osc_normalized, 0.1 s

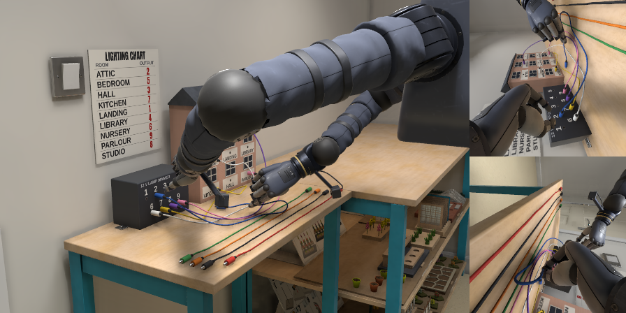R 501 26 814, 80 3 -60, -4 100 0, 0, tips 16 41 126, 18 52 126, 6 45 62, -10 43 56, -22 42 51. L 588 226 894, 82 -1 -57, -8 99 -14, 6, tips 15 -32 124, 16 -62 126, 7 -43 75, -10 -40 66, -21 -39 59. Base. Camera -183 1057 1199, 57 -79 -21, -81 -58 -1

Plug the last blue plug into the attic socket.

[0.003, 0.003, 0.001, 0.000, 0.000, 0.007, 1.00, -0.003, -0.047, 0.010, -0.010, 0.047, 0.011, 0.000, -0.008, 0.027, 0.001, -0.004, 0.015, -0.001, -0.001, 0.011, 0.000, 0.000, 0.000, 0.000, 0.000, 0.000, 0.88, 0.000, 0.000, 0.000, 0.000, 0.000, 0.000, 0.000, 0.000, 0.000, 0.000, 0.000, 0.000, 0.000, 0.000, 0.000, 0.000, 0.000, 0.000]
